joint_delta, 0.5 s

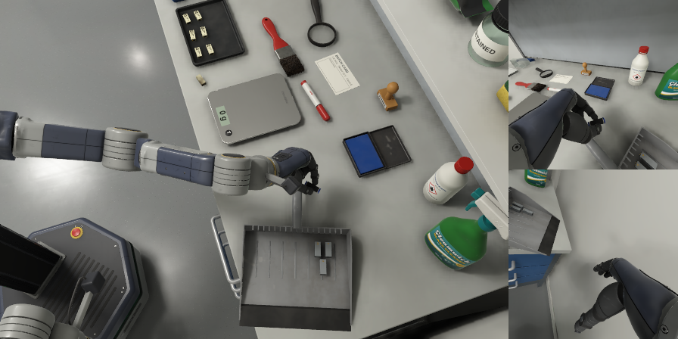R joints -13 68 -22 74 4 -107 30, 592 5 173, 0 0 -100, 100 0 0, 96, tips 15 -12 123, 21 106 124, 4 106 125, -13 107 122, -28 104 102. L joints 28 70 -31 49 -4 -79 89, 717 471 119, 50 1 -86, -6 -100 -4, 2, tips 15 -35 124, 16 -58 125, 6 -45 63, -10 -42 56, -22 -42 51. Torso joints 520. Camera 781 114 979, -21 35 -91, 89 45 -2

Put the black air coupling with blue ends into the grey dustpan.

R499500500500500500500500 L375507477478473443519498t501492498i501507498m500500500r500499500l500500500
